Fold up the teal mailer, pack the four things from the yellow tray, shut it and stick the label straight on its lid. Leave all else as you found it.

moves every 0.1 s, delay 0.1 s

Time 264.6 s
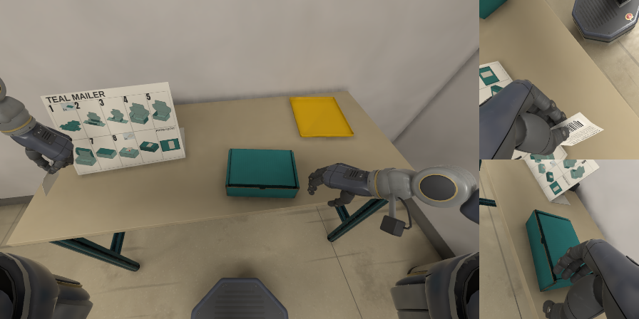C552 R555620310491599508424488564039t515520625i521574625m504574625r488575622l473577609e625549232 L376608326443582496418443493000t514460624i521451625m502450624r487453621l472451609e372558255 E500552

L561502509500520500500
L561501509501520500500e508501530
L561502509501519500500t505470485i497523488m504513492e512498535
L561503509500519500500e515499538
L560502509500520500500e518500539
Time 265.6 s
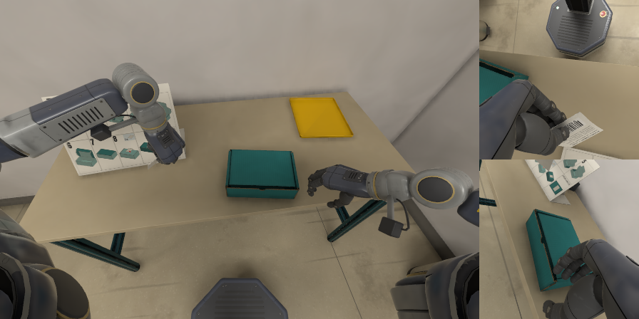C552 R555620310491599508424488564039t515520625i521573625m504574625r488574622l473577609e625549232 L444611339455580539438441551000t515460624i521451625m502450624r487453621l472451609e391558293 E500552

R501504539501485501500t500505500i500496500m500495500r500495500l500495500 L559502510501520500500e543500534
R501506549502482502500t500506500i500493500m500492500r500494500l500493500 L559502511501520500500e547499531
R500506554502481502500t500503500i499499500m500499500l500495500 L559502510501520500500e549501527
R500506554502480502500t501513497i499494499m500497499r500495500l500495500 L558502509501520500500e549501522
R500506554503480502500t500504500i500495500m500495500r500494500l500495500 L557501509501520500500e551499518
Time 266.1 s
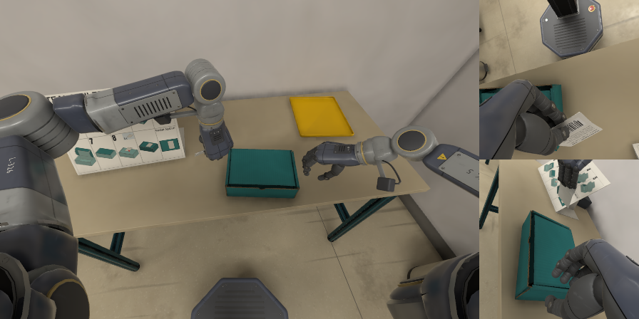C552 R555622332486599507409484539025t515527624i521567625m504567625r488567622l473569609e625565255 L478612346473580554463439570000t515460624i521451625m502450624r487453621l472451609e415557311 E500552

R499506553503481502500i500496500m500495500r500494500 L557501510501520500500e553500514
R499505546502483502500t499499501i500497500m500496500r500494500l500495500 L558501510501520500500e556501510
R500504536502487501500t500502500i500496500m500495500r500494500l500495500 L557502510501520500500e556501505
R500502521502493500500t500503500r500494500l500495500 L549501508501517500500t504470485i497524487m503512493
R500499506501497500500t500503500i500496500m500495500r500494500l500495500 L539500506501514500500
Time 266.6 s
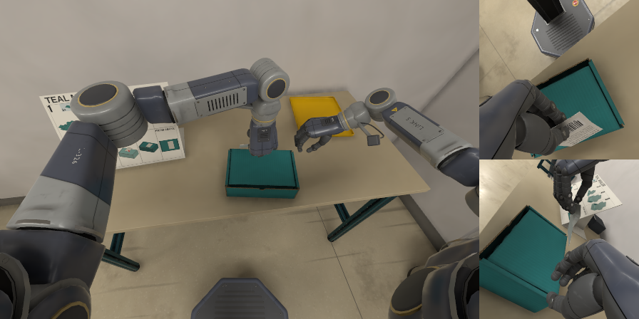C552 R555626359479598504402479506014t515532624i521562625m504561625r488558622l473561609e611573285 L512613352494579561492439579000t515460624i521451625m502450624r487453621l472451609e445557318 E500552

Rt500503500i500496500m500495500r500495500l500495500 L522499503501508500500
Rt500504500i500496500m500495500l500495500 L506499499m502511494
Rt500504500i500496500m500495500l500496500
Rt500504500i500496500m500495500
Rt500504500i500496500m500497500 L499500500m503512493
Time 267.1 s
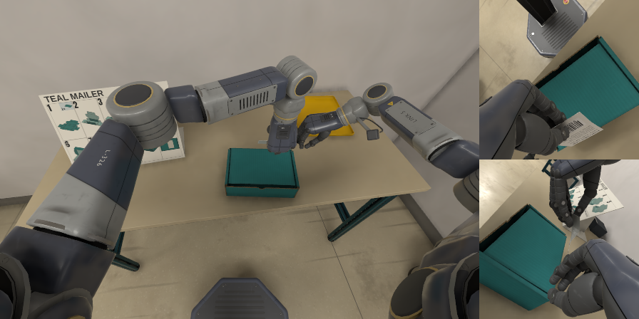C552 R555625361479598504402479503002t515538624i521556625m504553625r488551622l473554609e610573288 L524613354502579562503438579000t515460624i521451625m502450624r487453621l472451609e457557317 E500552

Rt500504500i500496500
Rt500503499i500498499m500499499 L499499498500501500500
R498499498t501513495i499493497m501496498 Lt503470485m501509495
Rt503525489i499486494m501493497
Rt505533482i498481491m501491495
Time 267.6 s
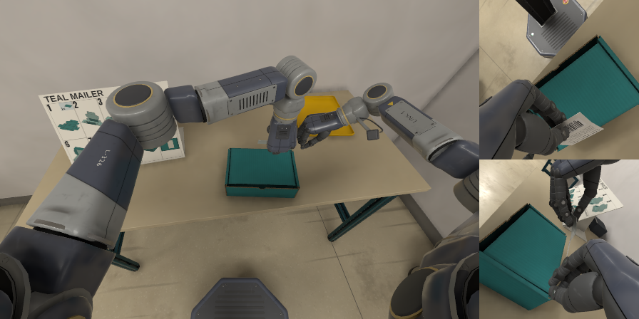C552 R555625361479598504402479503000t515542624i521552625m504550625r488551622l473553609e610573288 L524613354502579562504438579000t515460624i521451625m505450624r487453621l472451609e456557317 E500552

R499499499i498481491 Lm499508496
hold
L499501498
Rt505527484 L499504496500499500500t504470485m501511494
L499508495
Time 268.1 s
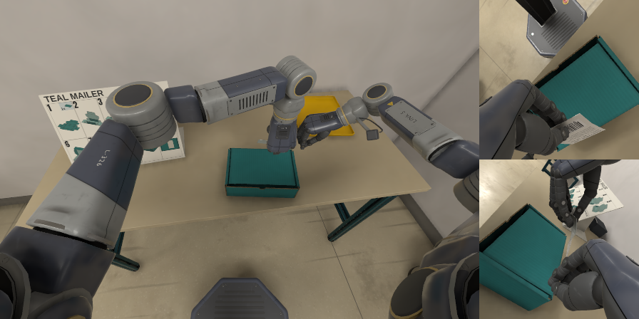C552 R555625361479598504402479503000t515548622i522552626m505549624r488551622l473553609e610573288 L524613354502579562504438579000t514460624i521451625m504449625r487453621l472451609e457557317 E500552

L499511493500499500500
L499512492
L499510493500499500500t505470485m500510495
L499508495
L499508497
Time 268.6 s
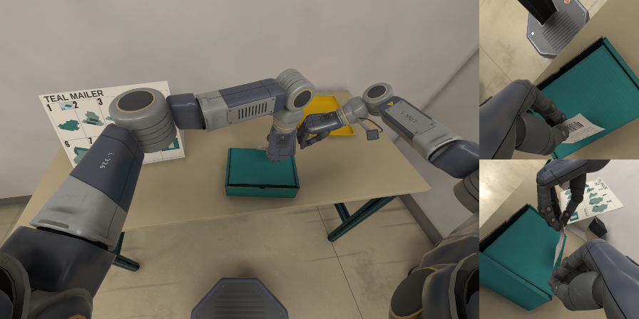C552 R555625361479598504402479503000t515548622i522552626m505549624r488551622l473553609e610573288 L524619351501579562502438579000t514460624i521451625m505449625r487453621l472451609e456561317 E500552

L499508496
L498509491
L498512487
L498514486
L499516487e499505500
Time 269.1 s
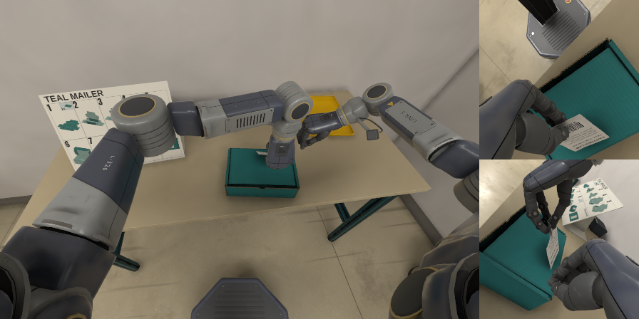C552 R555625361479598504402479503000t515548622i522552626m505549624r488551622l473553609e610573288 L524624348501579562502438579000t514460624i521451625m505449625r487453621l472451609e455564317 E500552

L499518488
L499519491
L498518494
L498515496
L499511498
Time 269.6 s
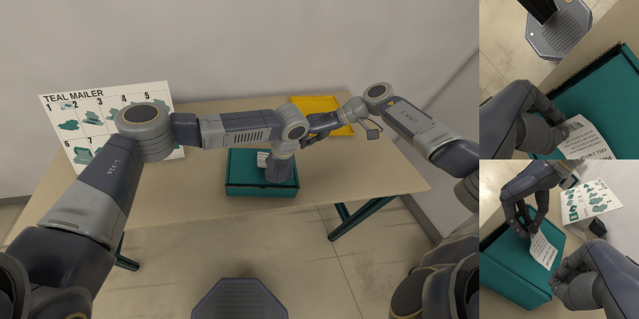C552 R555625361479598504402479503000t515548622i522552626m505549624r488551622l473553609e610573288 L524634343501579562502438579000t514460624i521451625m505449625r487453621l472451609e454568317 E500552

L499508499
hold
hold
L499500499t506470485m499510494
hold
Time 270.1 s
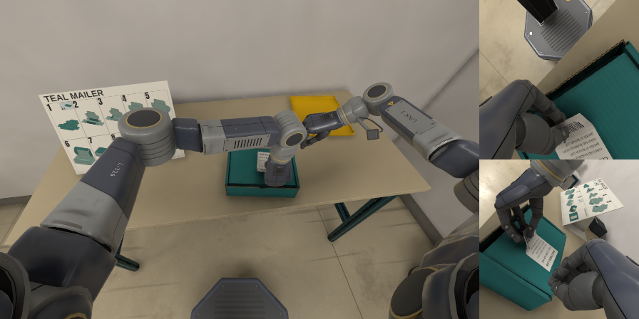C552 R555625361479598504402479503000t515548622i522552626m505549624r488551622l473553609e610573288 L524638343501579562502438579000t514460624i521451625m505449625r487453621l472451609e454570317 E500552

R496500498 L499499499
R487502496 L500497499m502512492
R476505494 L500496499500499499500
R467508493 L500496499500497499500m501511493
R463509492 L499498499500496500500m498507496
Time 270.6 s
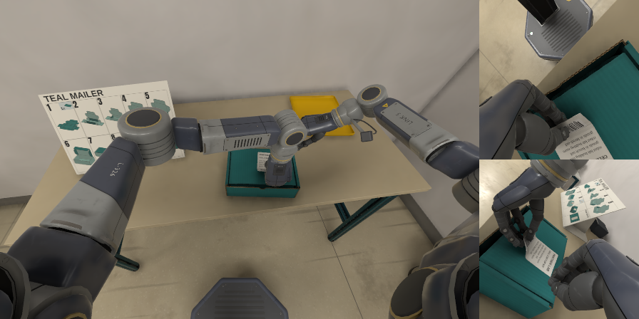C552 R549626360479598504402479503000t515548622i522552626m505549624r488551622l473553609e609574288 L524637342501579561501439579000t515460624i521451625m507450624r487453621l472451609e454570317 E500552

R461509492 L499499499501495500500m497506497
R464509492 L499500499501496500500
R470507493 L499502499500498500500t506470485m499510494
R478505495
R490502497 Lt507470485m501512493
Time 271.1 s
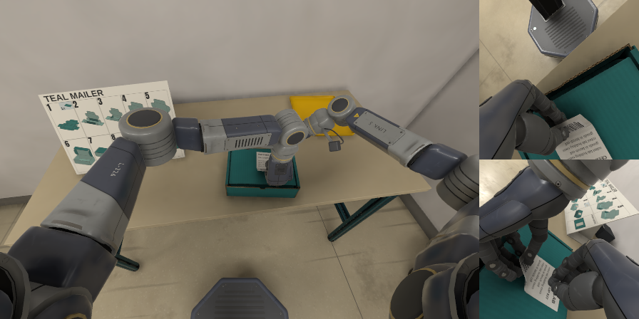C552 R530631356479598504402479503000t515548622i522552626m505549624r488551622l473553609e606576292 L524637343496579562496438578000t514460624i521451625m504448625r487453621l472451609e455570317 E500552

R497500498 L500500498
hold
Lm497507497
hold
hold
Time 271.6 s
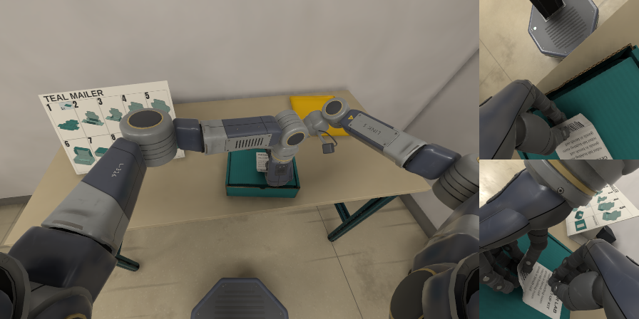C552 R528632356479598504402479503000t515548622i522552626m505549624r488551622l473553609e605577292 L524638342496579562495438578000t515460624i521451625m508449624r487453621l472451609e455570317 E500552

R499499499 L498500498m499510494
L498500497
hold
hold
R497501498 L498499499
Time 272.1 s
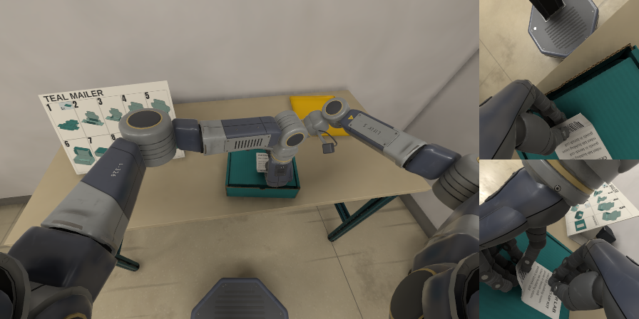C552 R528632356479598504402479503000t515548622i522552626m505549624r488551622l473553609e605577292 L524638342497579562495438578000t515460624i521451625m505449624r487453621l472451609e454571317 E500552

R495504498
R493508498
R493509498
R494507498
R495506498
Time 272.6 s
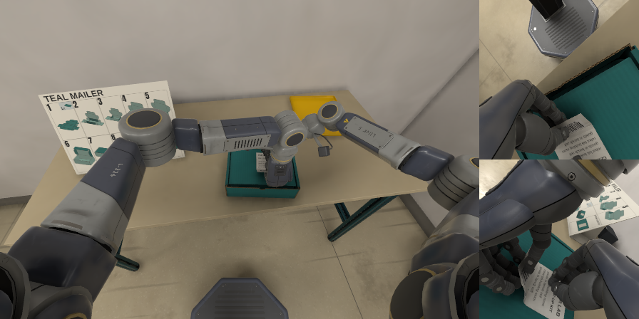C552 R526635356479598504402479503000t515548622i522552626m505549624r488551622l473553609e604578293 L523638342497579562496438579000t515460624i521451625m505449624r487453621l472451609e454571317 E500552

R497507498
R498508499
R499507499 Lt508470484
R499506499
R499507499
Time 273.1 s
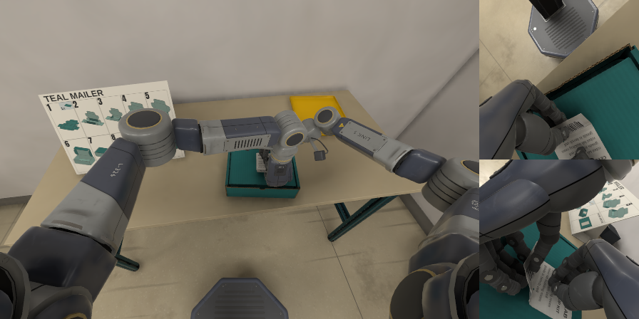C552 R524639355479598504402479503000t515548622i522552625m505548624r488551622l473553609e603580293 L523638342496579562495438579000t515460624i521451625m505449624r487453621l472451609e454571317 E500552

R499508499
R499509499
R499508499
R499501499
R499495499
